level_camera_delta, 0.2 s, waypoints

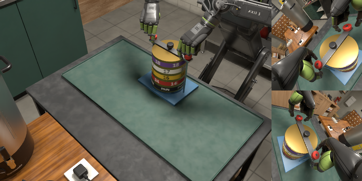R 53 669 1007, -1 100 0, -16 0 -99, 29, tips 15 16 124, 15 78 126, 7 43 71, -10 40 62, -22 39 56. L 184 668 868, 1 100 0, 92 0 39, 29, tips 14 -17 124, 15 -79 125, 6 -44 70, -10 -40 63, -22 -40 56. Camera 899, -2 70 71, 100 3 0

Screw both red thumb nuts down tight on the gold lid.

R500500499500459499499t500500500i500499500m500500502r500500502l500500502 L500500501499459501499t500500500i500502500m500500503r500500502l500500502
